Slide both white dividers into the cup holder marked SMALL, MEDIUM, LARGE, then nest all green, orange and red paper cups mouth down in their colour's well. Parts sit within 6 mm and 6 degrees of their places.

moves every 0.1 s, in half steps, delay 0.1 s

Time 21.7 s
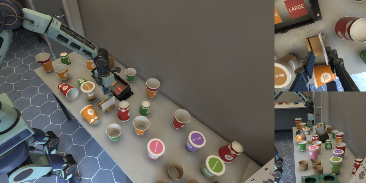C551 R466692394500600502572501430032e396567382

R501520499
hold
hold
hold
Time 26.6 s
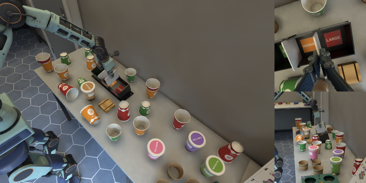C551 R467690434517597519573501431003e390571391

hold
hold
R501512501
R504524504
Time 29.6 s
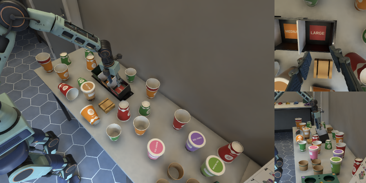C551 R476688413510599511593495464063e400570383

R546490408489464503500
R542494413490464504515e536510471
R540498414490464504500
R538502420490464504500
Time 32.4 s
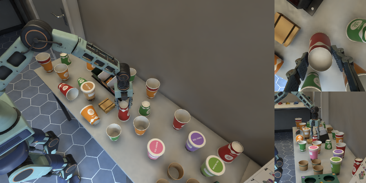C551 R490701382499600500599501516059e419581373

R495446511506490494496
R488426524508480491508
R478418543511476488515e444440486
R469422562512472487500
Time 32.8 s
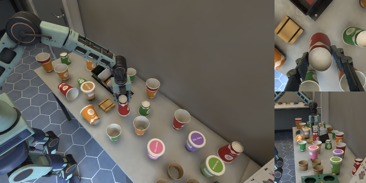C551 R489689386505600505596494526059e413573370

R462432572511472486495
R459440577510474484500
R511516480497508506500
hold
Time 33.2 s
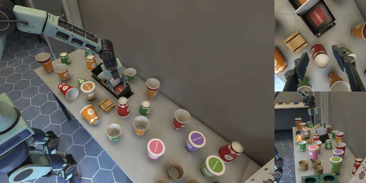C551 R481675401514598514589482543058e400562367

R522530468499508507500
hold
hold
hold
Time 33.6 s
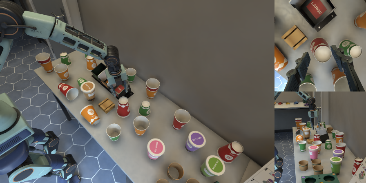C551 R485680393510599511592487536058e405566367

hold
hold
hold
R500500500
R500498500
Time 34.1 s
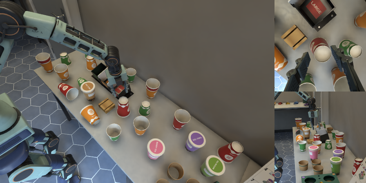C551 R485681393509599510593487536058e405566367

R501490499496494502500
R504488496494488503517
R510502493492480506500
R515518487490472507530
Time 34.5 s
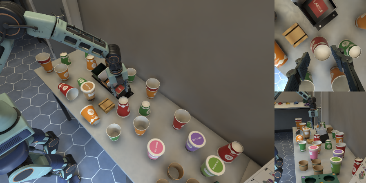C551 R486679392506600507589491544065e407567368

R518538487489470509500
R517548485489472509500
R510548493492478506500
R504540496496488502500
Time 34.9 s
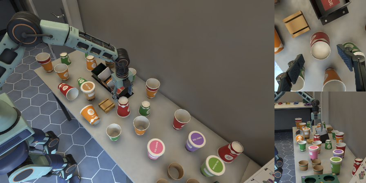C551 R489687389499600501579500561088e414574369

R501520499500496500500
R500506500500498500500
R500500500
hold
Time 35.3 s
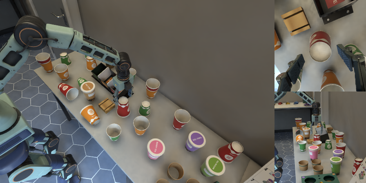C551 R490691389499600500577501564088e417577370

R500502500
R500516500
R499530499
R499538499
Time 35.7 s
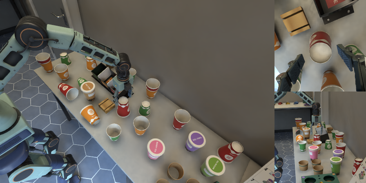C551 R490694389499600500577501564088e417578370

R499538499e509518514
R500528500e506514511
R500518503500500500470
R501508499
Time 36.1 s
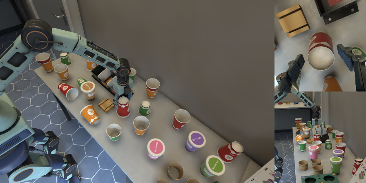C551 R489701389499600500577501564088e419581372

R500504500
hold
hold
hold
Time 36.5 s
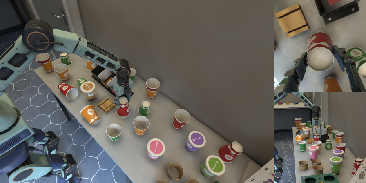C551 R489701389499600500577501564062e419582372

hold
hold
hold
R500500500500500500497
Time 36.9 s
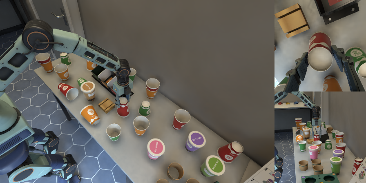C551 R489701389499600499577501564059e419582372

R500488500
R499470501
R496440504504492496496
R492414512507484493490
